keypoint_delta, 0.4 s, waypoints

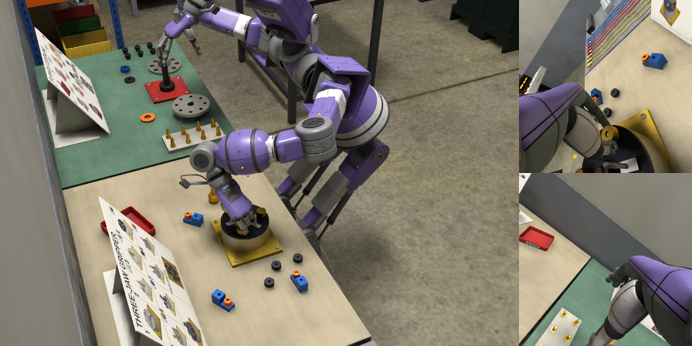R -266 880 1647, 0 100 0, -90 0 -43, 96, tips 15 -12 123, 21 106 124, 4 106 125, -13 107 122. L -74 1118 1124, 20 97 14, -58 0 81, 11, tips 15 -29 124, 17 -64 126, 6 -45 63, -10 -43 56. Base. Camera 1211, -1 64 77, 100 2 0

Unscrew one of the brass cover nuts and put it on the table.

R500500500 L498498502502500502504500492t500501500i500499500m500500500r500501501 B500500500
